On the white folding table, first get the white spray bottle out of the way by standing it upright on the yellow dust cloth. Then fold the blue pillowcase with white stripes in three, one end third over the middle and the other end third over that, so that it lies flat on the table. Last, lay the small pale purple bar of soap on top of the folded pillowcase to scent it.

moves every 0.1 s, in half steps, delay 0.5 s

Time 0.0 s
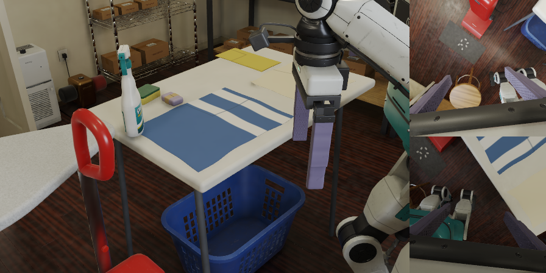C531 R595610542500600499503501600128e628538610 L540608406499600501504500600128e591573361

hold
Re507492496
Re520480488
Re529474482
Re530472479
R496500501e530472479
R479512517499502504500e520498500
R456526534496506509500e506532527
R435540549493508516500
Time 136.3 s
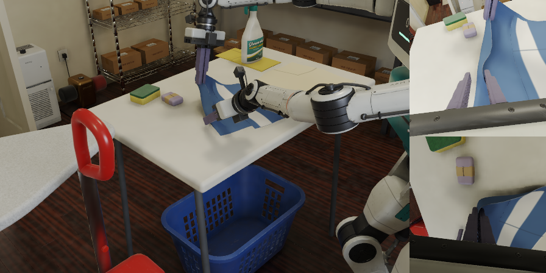C531 R494657592485595471582528550003e577584596 L502671559452560564583506556033e564608451

hold
L500500500500500500497
hold
L500500500500500500497
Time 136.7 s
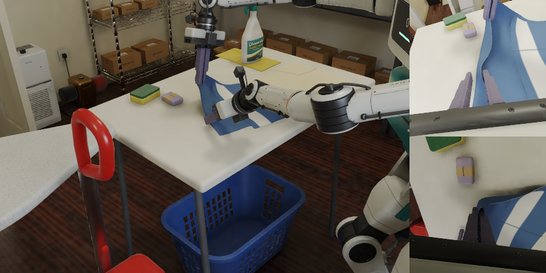C531 R494657592485595471582528550003e577584596 L502671559452560564583506556027e564608451

hold
L500500500500500500497
hold
L500500500500500500497
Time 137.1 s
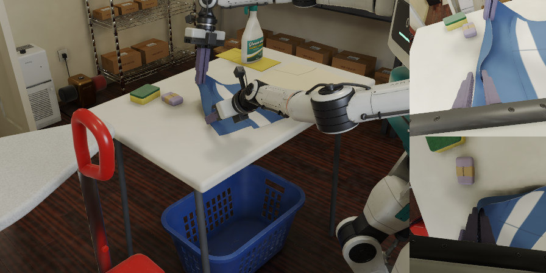C531 R494657592485595471582528550003e577584596 L502671559452560564583506556021e564608451

hold
L500500500500500500497
hold
L500500500500500500497
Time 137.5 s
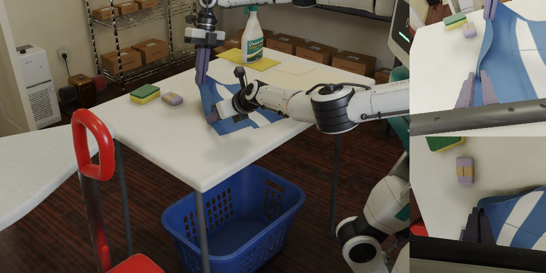C531 R494657592485595471582528550003e577584596 L502671559452560564583506556015e564608451

hold
hold
hold
hold
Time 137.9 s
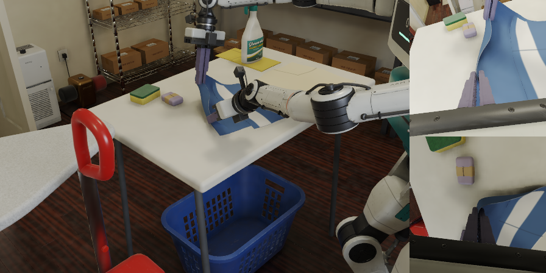C531 R494657592485595471582528550003e577584596 L502671559452560564583506556007e564608451

R500500500498502498500 L497486495500502500500
R500500500495504497500 L494472491500504500500
R500500500495506497500 L496464491500508498500
R502500500495506497500 L505462495502510498500e487480476
R502500500493504497500 L514464497503510495500
R500500500493504497500 L521466502503508495500
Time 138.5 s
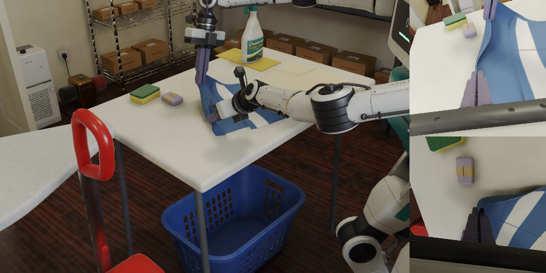C531 R494657592486594470582528549003e576584596 L502670559453560564583506556002e563607450

R500500500495506497500 L523468501501508496500
R500500500495506497500 L525472501501510496500
L514484499
hold
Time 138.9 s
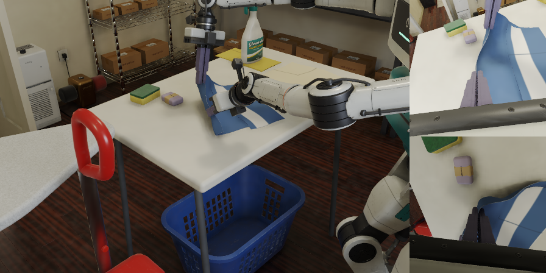C531 R494657592486594467585528545003e575585595 L503663557457560567586504551002e561604446

hold
L500500500
hold
hold
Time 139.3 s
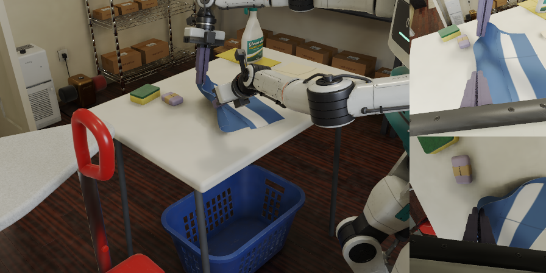C531 R494657592487592464587528541003e573586592 L507657557463561571589501545002e559599442

R502500510 L508494509502502500500
R508498517 L516490517502504500500
R514498526498500500500 L521486524502506502500
R521496532495500503500 L522486526502508502500
R528496535495500503500 L526488527504510501500
R534494534495502503500 L532490528505510503500
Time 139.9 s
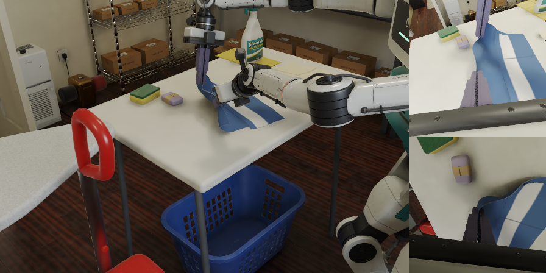C531 R494657592487592464587528541003e573586592 L508657558464561571589501545002e559599442

R537492531494502501500 L539494529505508503500
R537494529494500501500 L538496527504504501500
R522498518 L526498517
R509500506
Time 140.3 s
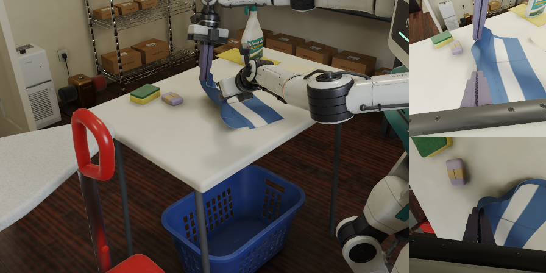C531 R498656599486591461586530540003e577586597 L513654564468559574592500540002e559599445

hold
hold
R497494505499506496500 L500498498500506500500
R494488509498514490500 L497494497500508500500
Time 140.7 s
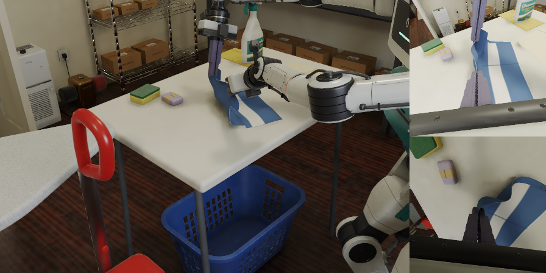C531 R505655604485589458586533539003e584586604 L520653569470556577593501536002e560600446

R492484512496516491500 L493492497500508500500
R492486512497516495500 L496494501500506500500
R492488512499516494500 L501494504500506500500e496468509
R494488511499514494500 L498494500e494444511
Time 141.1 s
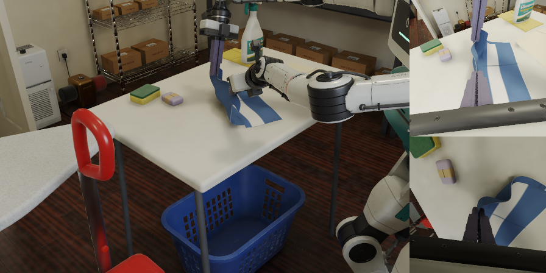C531 R506655605485589457587533538003e585586605 L520653570470556577593500536002e560600447

R496490509500512498500 L495496495e495458507
R498494509502510500500
hold
L499500496
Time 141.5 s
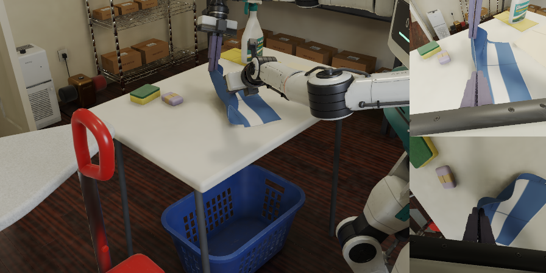C531 R504651607486589456593527525003e579586599 L520651570475556579595500530002e559596448

R497500507
hold
hold
hold
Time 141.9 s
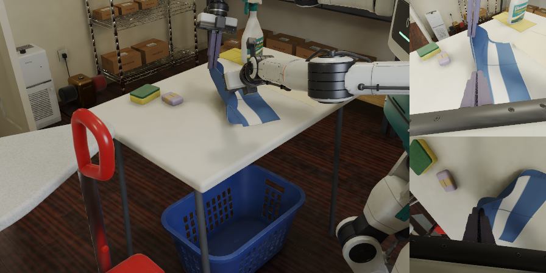C531 R504650607485589456595526519003e579585599 L519651570475556579596500530002e559591449

hold
hold
hold
hold
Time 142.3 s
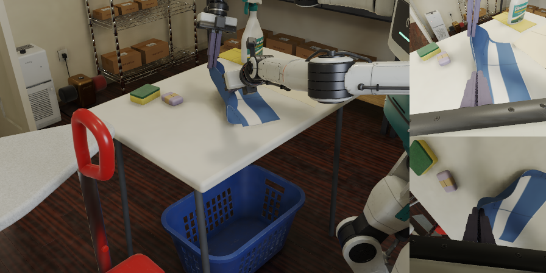C531 R504650607485589456595526519003e579585599 L519651570475556579596500530002e559591449

hold
R496504499501498512500 L497502495500498500500
R492504491501494524500 L496502493500496500500
R491504488500492531500 L496502491500494500500
R486504483499492533500 L491502486498494500500
R481506479499492533500 L488504484498492500500
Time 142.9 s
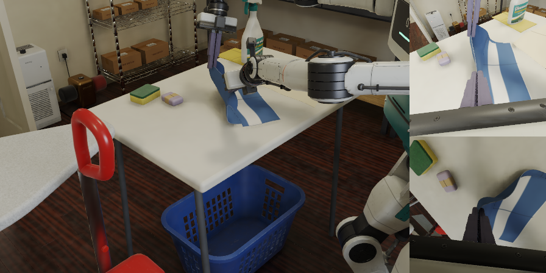C531 R504650607485589456595526519003e579585599 L519651570475556579596500530002e559591449

R479506478499492533500 L488504482498492498500
R477506478497494533500 L488506482498492498500
R475508479497496533500 L488506480496490499500
R475508481496496531500 L488506484498490498500
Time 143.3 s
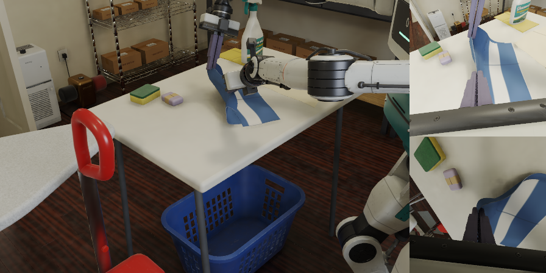C531 R502651605472585455588541524003e593586611 L518651569473556578594501533002e559589448

R477506480494498530500 L485506485498492500500
R478506482494498528500 L485508485500494500500
R480508484493498526500 L485506485500494500500
R488506490495500517500 L489504488500496500500
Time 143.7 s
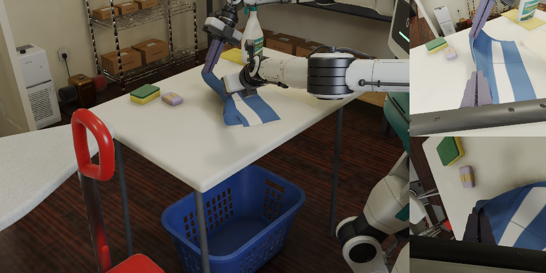C531 R497652600455575452574561527003e601590615 L515652565468558575592501539002e558588447

R495502497
R498498500
hold
hold
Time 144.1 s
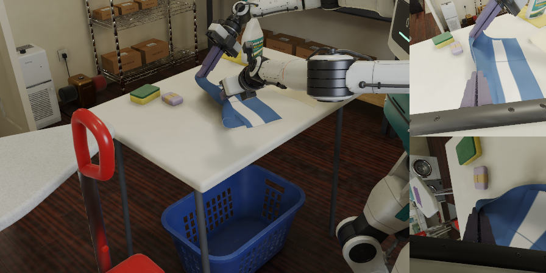C531 R492654596441562448559577526003e604595616 L512654562464559573590501544002e558589445

hold
hold
R515496511 L512494510500504500500
R529492520 L523488520502508500500
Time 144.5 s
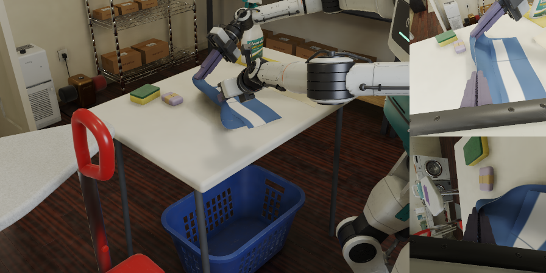C531 R491654595438558447555580524003e605595616 L511654561463559572589501545002e558590445

R538490527500500502500e536482517 L532484524504510501500
R539492529498500502500 L536488523505512503500
R541494528498500502500 L538494527503510503500
R544498525498500502500 L539498529501510504500
R542502526499500504500 L539502529501508506500
R539506522 L536504523502508508500
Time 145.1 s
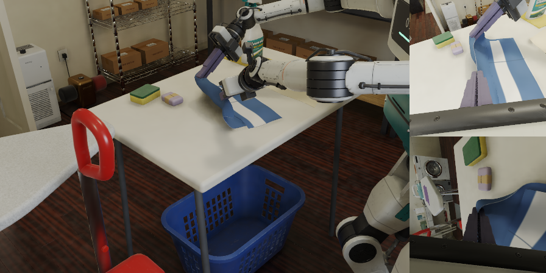C531 R494653597438558447555580524003e608594618 L513653563465558573591500542002e558589446

R535510519 L531508520502506508500
R530508516 L526508515502504508500
R516504509 L516506509
R505502503
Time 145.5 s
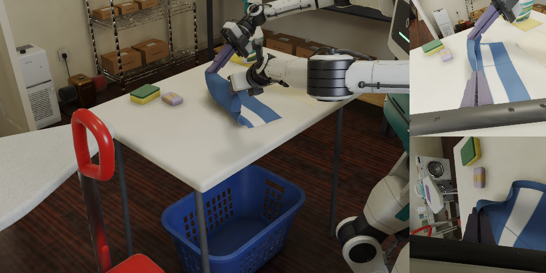C531 R504652604437556447553582524003e618591622 L522651569470556577594503534002e559590448

hold
hold
hold
hold
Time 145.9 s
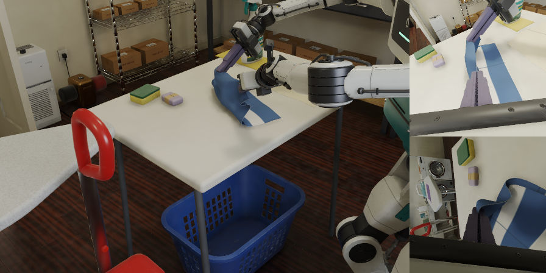C531 R511654608436556447552582524003e622590623 L529653573470553579595508531002e560595449

hold
hold
L500500498
hold
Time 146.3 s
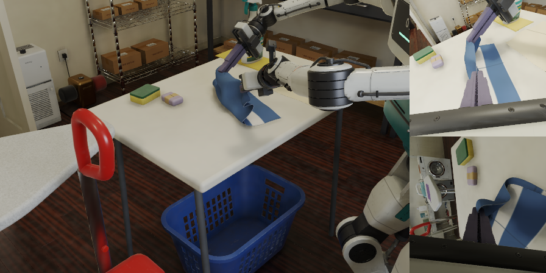C531 R511654608436556447552582524003e622590623 L529653573470553579595508531002e560595449

hold
hold
R514502509500502500500 L512504508500500502500
R526504517 L522510516
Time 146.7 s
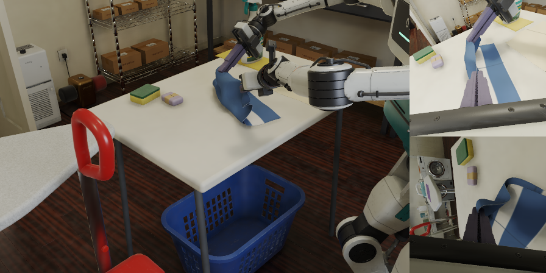C531 R511654608436556447552582524003e622590623 L529653573470553579595508531002e560595449

R526506517500502502500 L524510517499502504500
R519508512498502502500 L515508513
R517508511498502500500e515508501 L512508510500502502500e505506505
R515510511500502500500e516514501 L512510508e505514505
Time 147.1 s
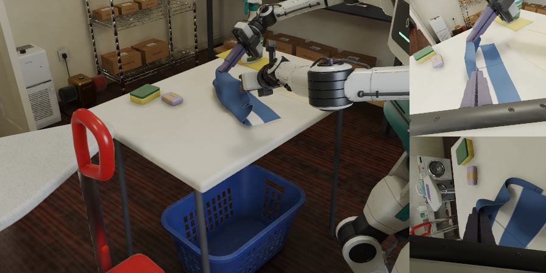C531 R512654608436556447552582523003e623590623 L529653573470553579595508531002e560596449

R517512511500502500500e518518500 L512510508500500502500e507520503
R512510508500502502500e518518500 L511512506502500502500e505516503
R514512507500502502500e516518499 L511510506502502502500e503512505
R514512509498502502500e518524498 L511514506500502502500e507516505
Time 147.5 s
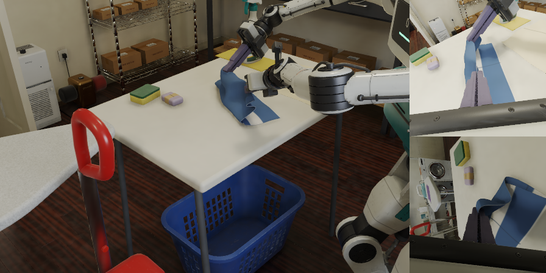C531 R517655611435555448552583522003e627590623 L533655577469553579595510530002e561598452

R519518512499502504500e523534495 L514518507
R519522512501502504500e522532495 L514520507
R510512508e512518498 L509512504
R501502504e503510497
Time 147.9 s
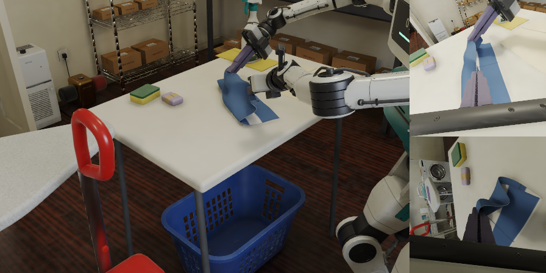C531 R520657613434554449551583521003e631593623 L536658578469552580595511530002e562602453

hold
hold
hold
hold
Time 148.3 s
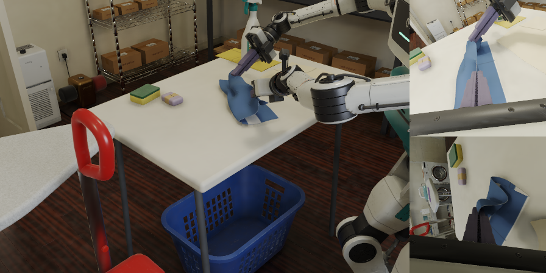C531 R523661615432553449550584521003e635598623 L538661580469551580595511529002e564605454

hold
R487480495500500498500 L491484494500500498500
R472462485 L479470486502498498500
R463458479501498496500 L469466480502496498500
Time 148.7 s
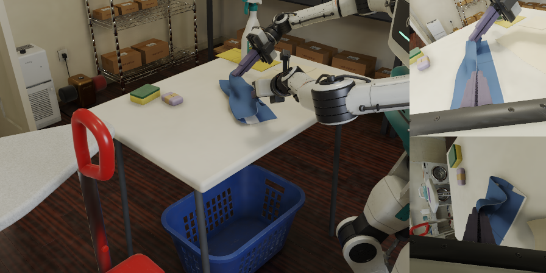C531 R524661616432553449550584521003e635600622 L539662580469551580595511529002e564606454

R460466476501496496500 L467470478499496496500
R453472473 L462474477497496495500
R451480470502498498500 L459480472497496495500
R446486468502498498500 L455484469498496492500
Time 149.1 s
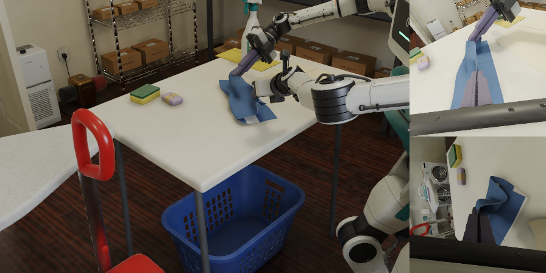C531 R522660615432553449550584520003e634599622 L538660579469552580595511529002e564604454

R444492469502498498500 L453490469498494490500
R442498467502496498500 L453498469498492490500
R442502465502498498500 L455502469498490492500
R443510463502498498500 L454506467497488497500
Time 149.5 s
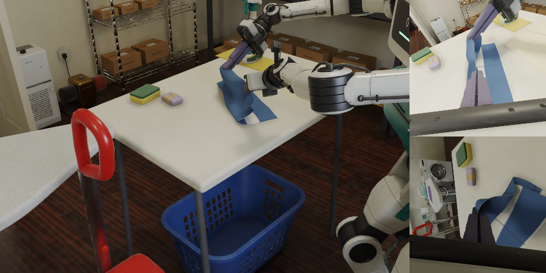C531 R512651609435555448552583522003e626603621 L530653574468553578594508533002e560595449

R443516463502498498500 L458508468497488497500
R445520465503498497500 L458512468497488497500
R450520468 L459514470498490498500
R470512482502500500500 L476510483498494500500
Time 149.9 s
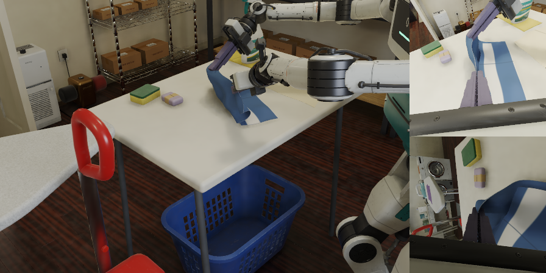C531 R500650602438557446553581524003e613609616 L520652567468556576593502537002e558588447

R489504496 L492504493
hold
hold
hold
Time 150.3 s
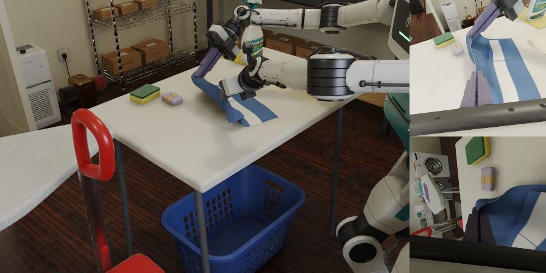C531 R488654593440559446555579526003e600612609 L510654560463559572589500545002e558589445

hold
hold
L500498500
hold
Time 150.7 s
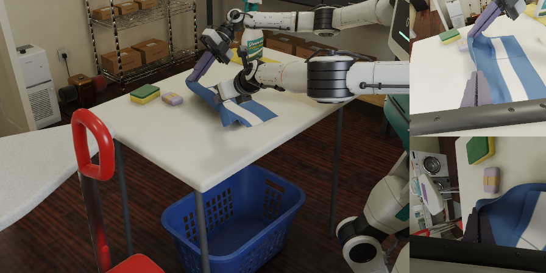C531 R486655592441559446555579527003e598612608 L508655559462559571588501547002e558589445

hold
hold
hold
hold
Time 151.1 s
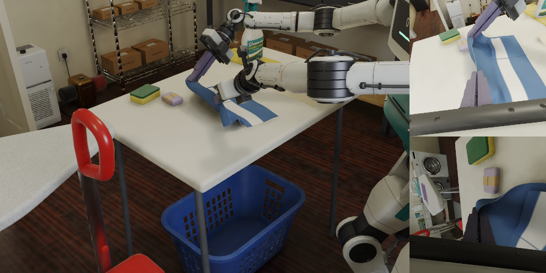C531 R486655592440559446555579527003e598612608 L508655559462559571588501547002e558589445

R504510507 L504500507500502500500
R511518512 L507500513502504502500
R516522517 L512498518502504502500
R520518518500502500500 L514496517502504502500
R527514521 L519494521504508501500
R531512522500504500500 L525494523504510501500
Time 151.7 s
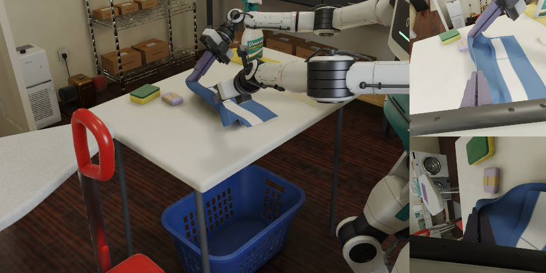C531 R486655592440559446555579527003e599612608 L508655559462559571588501547002e558589446

R536506525 L530496524502508502500
R541502528502504500500 L536496525501508504500
R543500530 L540498524501510506500
R543500530500502500500 L542500524501510506500
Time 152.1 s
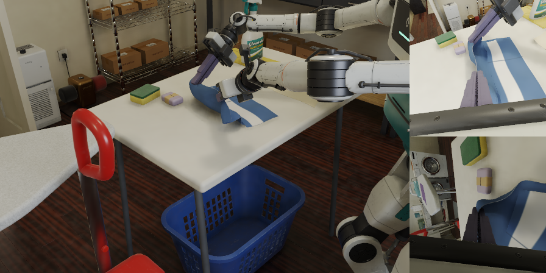C531 R490659596440559446555579526003e603613610 L511654563464557573590501544002e558589447

R541500530 L542504524502510508500
R538500527 L538504523502510508500
R524500515 L523502513501506506500
L509500504
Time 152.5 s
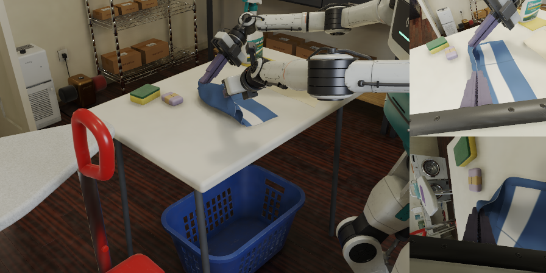C531 R498660601439560448556579525003e612612614 L517653569468556577593502538002e559590450

L502500498
hold
hold
hold
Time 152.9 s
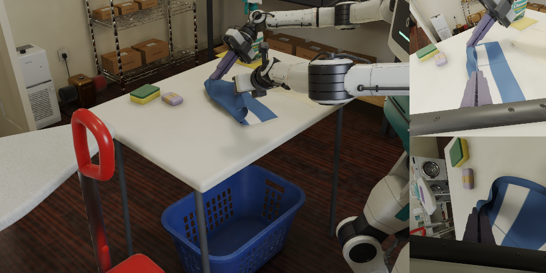C531 R506660606438559448556579525003e618610617 L525654573470554579595507532002e560593451

hold
R515502511500502500500 L513506505500502502500
R534504524500504500500 L525512513501504504500
R543504528502506500500 L532514518501504504500
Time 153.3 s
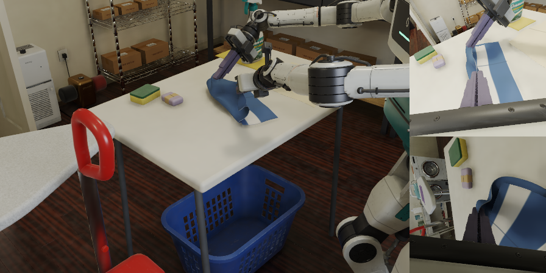C531 R507660607439559448556579525003e619609617 L526654574470553579595508531002e560594451

R540504526502506500500 L530514518501504504500
R540508524500506500500 L528518519
R538510527500508502500 L526522517502502502500
R538514525502510502500 L523524513503502503500
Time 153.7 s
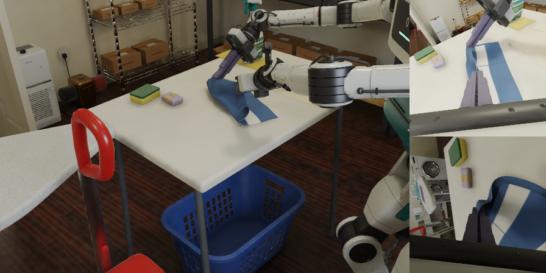C531 R509660609438559448556579524003e622608619 L528655575470553580595509530002e561596451

R533514522502508500500 L521522512
R519510514 L514514507
R506504507500502500500 L504506501502500500500
R500500502
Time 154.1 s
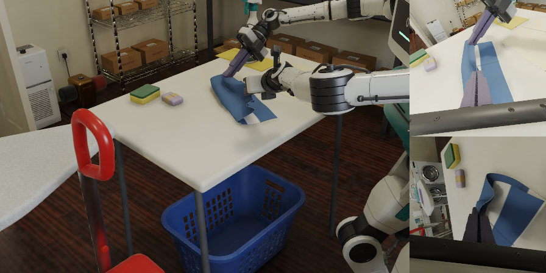C531 R517661613436560451557579523003e629603621 L533658578471552580595510528002e562600453

hold
hold
L500500498
hold
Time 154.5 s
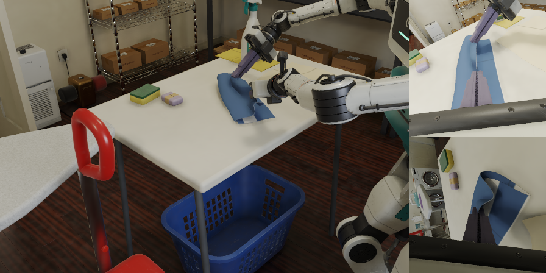C531 R524664618434560455558579520003e635597623 L538663581471550581596511527002e565606455

hold
hold
hold
hold
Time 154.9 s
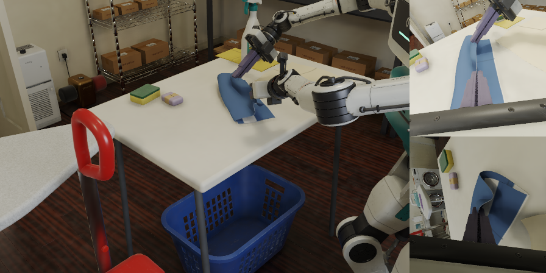C531 R524663618434560455558579520003e635597623 L537663581471550582596511527002e565607455

hold
hold
R507504505500504502500 L502502498500502502500
R516506507502506502500 L502506498503504503500
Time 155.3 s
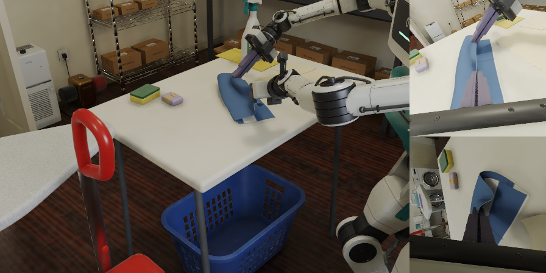C531 R524663618434560455558579520003e635597623 L537663581471550582596511527002e565607455

R520508506502508500500 L503508497505506503500
R517508505502508500500 L503508497505504503500
R517512503500506500500 L504510499503504503500
R517512505500506500500 L504510501503504503500
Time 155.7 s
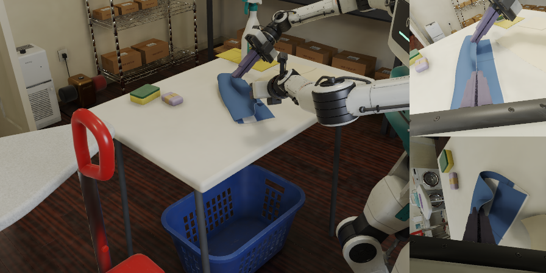C531 R524663618433560455557579520003e635596623 L537663581471550582596511527002e565607455

R518510508502508502500 L504512501503504503500
R524514507502508502500 L506516501503504503500
R526518509502508500500e537530492 L511520502502504502500
R518514506502506500500e522522495 L509516502502502502500
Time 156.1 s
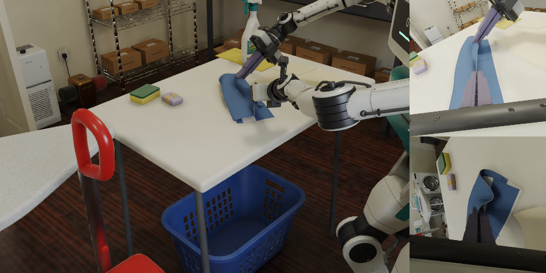C531 R528665619431560459558579518003e638589624 L538664581473547584596513524002e566610454

R507508503e506510499
Re498502500
hold
R500502502 L498498498
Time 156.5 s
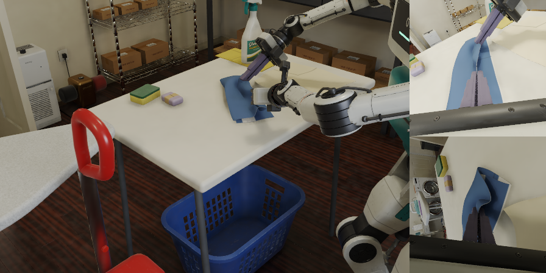C531 R533668620429560463559579516003e646595623 L540667582474545586597515521002e567614454

R491484496498496498500e490500502 L492484493499498496500
R477460488498490498500e482500502 L485466489496492493500e483476489
R459444480498488498500e466492505 L478456482494488493500
R450442474498488498500e451474508 L474452481492488493500
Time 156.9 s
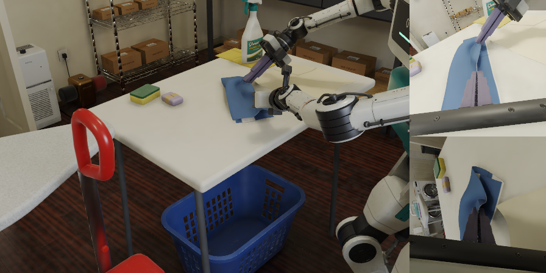C531 R534669620428560465559580515003e647596622 L541669582475544586597515521002e568615453

R456456477500490500500e451466508 L476464483495492495500
R470474484500494500500e462474506 L485478487497496497500
R477482488500496500500e474498501 L487486488497496497500
R475484489500496500500e477520499 L487486488497496497500
